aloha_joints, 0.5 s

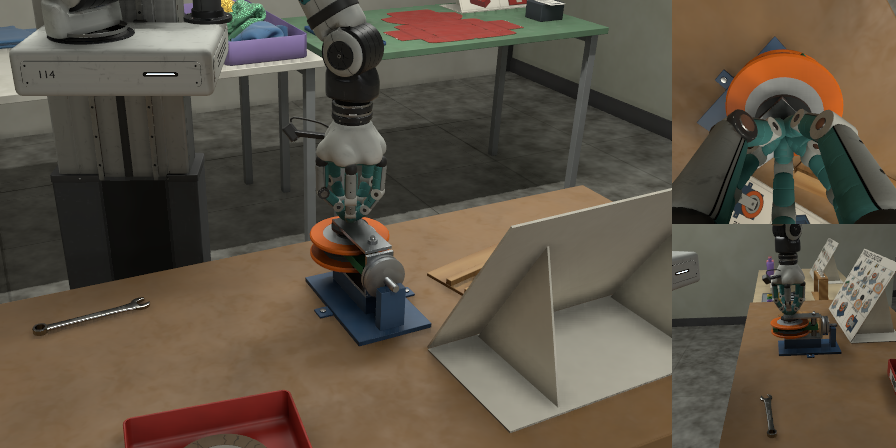R joints -58 39 107 -1 34 -46, 332 438 132, 1 0 -100, -26 97 0, 0, tips 0 -8 144, 9 -3 145, 4 7 145, -5 6 144, -8 -3 146. Torso joints 861. Camera 1439 381 664, -89 3 -45, 3 100 1
[-1.018, 0.683, 1.863, -0.013, 0.588, -0.800, 0.00, 0.000, -0.008, 0.144, 0.009, -0.003, 0.145, 0.004, 0.007, 0.145, -0.005, 0.006, 0.144, -0.008, -0.003, 0.146, 0.861]

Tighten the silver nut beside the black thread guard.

[-1.016, 0.687, 1.865, -0.006, 0.585, 0.199, 0.00, 0.000, -0.007, 0.143, 0.003, -0.001, 0.142, 0.002, 0.003, 0.142, -0.001, 0.002, 0.141, -0.002, -0.001, 0.142, 0.861]
